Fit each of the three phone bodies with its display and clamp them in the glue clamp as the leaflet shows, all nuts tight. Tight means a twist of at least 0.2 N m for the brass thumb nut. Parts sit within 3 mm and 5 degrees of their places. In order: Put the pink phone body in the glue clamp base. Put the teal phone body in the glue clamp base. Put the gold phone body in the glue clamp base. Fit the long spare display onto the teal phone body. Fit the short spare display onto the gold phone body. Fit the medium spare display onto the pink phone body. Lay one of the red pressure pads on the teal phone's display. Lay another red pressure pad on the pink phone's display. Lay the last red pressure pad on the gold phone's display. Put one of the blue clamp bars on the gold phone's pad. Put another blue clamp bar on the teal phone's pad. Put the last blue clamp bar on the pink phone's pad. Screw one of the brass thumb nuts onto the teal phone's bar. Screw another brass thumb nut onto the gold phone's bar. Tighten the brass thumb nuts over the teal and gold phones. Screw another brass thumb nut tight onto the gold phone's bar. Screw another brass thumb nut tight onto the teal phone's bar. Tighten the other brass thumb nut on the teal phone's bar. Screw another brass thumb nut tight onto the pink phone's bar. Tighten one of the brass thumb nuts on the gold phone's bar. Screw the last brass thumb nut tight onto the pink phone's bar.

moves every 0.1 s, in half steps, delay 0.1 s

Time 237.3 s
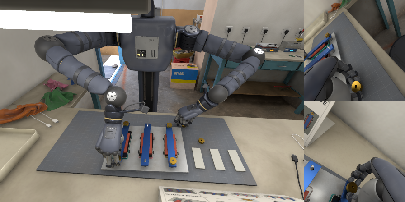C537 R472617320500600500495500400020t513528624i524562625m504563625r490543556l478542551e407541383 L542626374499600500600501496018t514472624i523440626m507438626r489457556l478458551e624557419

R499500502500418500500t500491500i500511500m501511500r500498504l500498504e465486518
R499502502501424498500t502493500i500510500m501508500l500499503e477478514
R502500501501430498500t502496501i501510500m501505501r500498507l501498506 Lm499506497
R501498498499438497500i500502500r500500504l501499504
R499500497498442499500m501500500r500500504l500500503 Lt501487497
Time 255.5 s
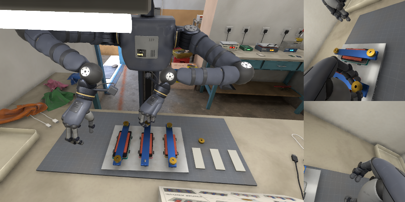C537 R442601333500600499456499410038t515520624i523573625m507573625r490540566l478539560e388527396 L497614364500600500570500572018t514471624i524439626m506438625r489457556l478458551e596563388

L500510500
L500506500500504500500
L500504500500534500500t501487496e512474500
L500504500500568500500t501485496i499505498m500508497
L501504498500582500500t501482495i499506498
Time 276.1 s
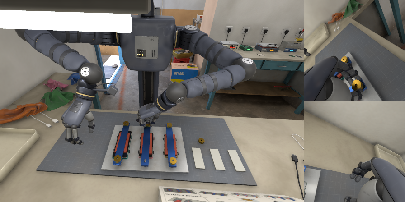C537 R442601333500600499456499410038t515520624i523573625m507573625r490540566l478539560e388527396 L498616364499600500598501479015t518468624i524437626m505439624r490460562l479460556e594558386

L501500503500540500500t498470486i497522491m500514493r500500497l500500498
L501500503500540500500t498466484i496523490m500514493l500500498
L501500506499540497500t496467483r500499497l500499498
L502500504499540497500t494467484l500499498
L502500504500542500500t492468484i498525490
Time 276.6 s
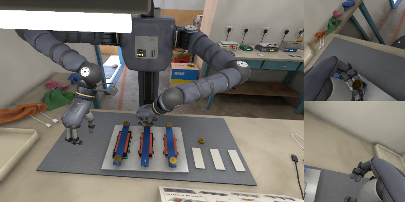C537 R442601333500600499456499410038t515520624i523573625m507573625r490540566l478539560e388527396 L498616363499600500585501447013t523467623i522436626m504442624r490459558l479460553e587560382

L503500507500542500500m501511494r499499499l500499499e469494485
L503500507499542497500t488468484m501510495
L504498505499542497500t497468484i491518492m501512493r499499499
L503498507500542500500
L503498507500534500500
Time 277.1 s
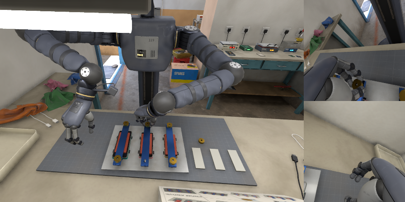C537 R442601333500600500456500410038t515520624i523573625m507573625r490540566l478539560e388527396 L498616363499600500560501420009t524465623i531441625m504442624r490458556l478458551e578560378

L502498508499518497500t493471486i491521491r500499500
L502498508499506497500
hold
Lt491473487i494522492m502510495
Lt496484494i497513496m501506497
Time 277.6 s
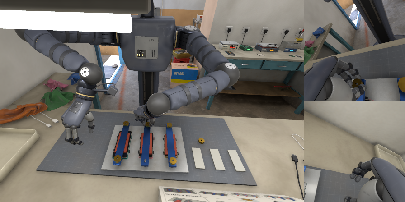C537 R442601333500600500456500410038t515520624i523573625m507573625r490540566l478539560e388527396 L498617363499600501548501412009t528463622i526435626m503444623r490457556l478458551e574560377

L505498508498498499500t499498500i500502500m500501500
L505498508498488499500t499501500i500499500m500498500
L505500508500470500500t499502500i500497500m500496500
L506500506501444498500t499502499i500497499m500495500
L505500503501416498500t497506500i499494499m500491501r500501502l500501501e574492528
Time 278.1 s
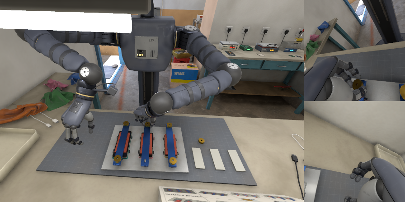C537 R442601333500600500456500410038t515520624i523573625m507573625r490540566l478539560e388527396 L497616364499600501560501420015t528468623i527433626m503442623r490457556l478458551e577560378

L504500500498400499500t492512501i498493499m501486501r500503503l501502503
L503498499498398499500t490511502i498495500m502485501r500502506l501502505
L499498502499404502500t492506501i498498500m503492501l500500504
L497498501501412503500t495502501m502499501r500500503l500500502
L499500502501418503500r500500502l500500502e531506522
